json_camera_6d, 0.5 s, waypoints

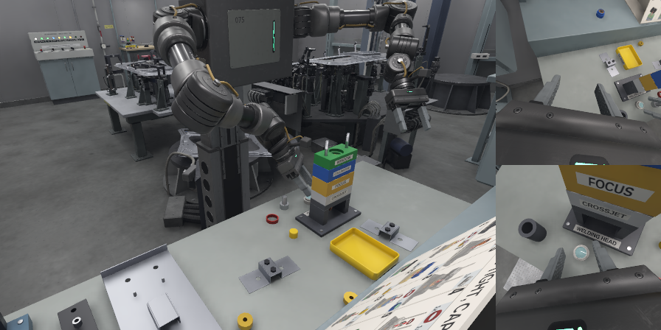R 189 67 912, 61 78 18, -31 44 -84, 52. L 504 -115 898, 11 94 -32, -99 8 -11, 66. Base. Camera 528, -2 -89 -45
{"right": {"position": [0.189, 0.067, 0.912], "rotation": [0.731, -0.457, -0.508, -0.313, 0.436, -0.843], "gripper": 0.052}, "left": {"position": [0.504, -0.115, 0.898], "rotation": [0.078, -0.325, -0.942, -0.991, 0.076, -0.108], "gripper": 0.066}, "base": [0.000, 0.000, 0.000]}

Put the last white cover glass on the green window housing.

{"right": {"position": [0.193, 0.090, 0.921], "rotation": [0.736, -0.451, -0.505, -0.313, 0.435, -0.844], "gripper": 0.052}, "left": {"position": [0.504, -0.115, 0.898], "rotation": [0.077, -0.325, -0.942, -0.991, 0.076, -0.107], "gripper": 0.066}, "base": [0.000, 0.000, 0.000]}
